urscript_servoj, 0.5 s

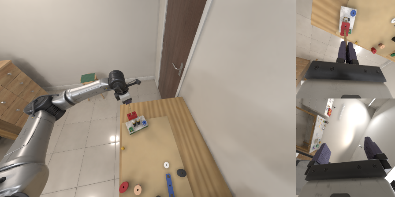R joints 139 6 9 103 143 -54 102, -157 -241 988, -85 49 -20, -41 -35 84, 94. L joints 65 57 -61 110 -101 94 9, 507 299 355, 11 -9 -99, -63 -78 0, 6. Torso joints 489. Base. Head 25 51. Camera 229 32 832, 57 27 -78, 43 -90 0
servoj([2.4232, 0.1131, 0.1533, 1.7911, 2.5026, -0.9369, 1.7835]) # right
rq_move(0) # right
servoj([1.1395, 0.9942, -1.0641, 1.9184, -1.7701, 1.6387, 0.1656]) # left
rq_move(239) # left
set_torso([0.489])
set_base([0.000, 0.000, 0.0000])
set_head([0.4410, 0.8913])

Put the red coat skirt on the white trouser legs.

servoj([1.1457, 0.9427, -1.0762, 1.8758, -1.7939, 1.6401, 0.1787]) # left
rq_move(255) # left
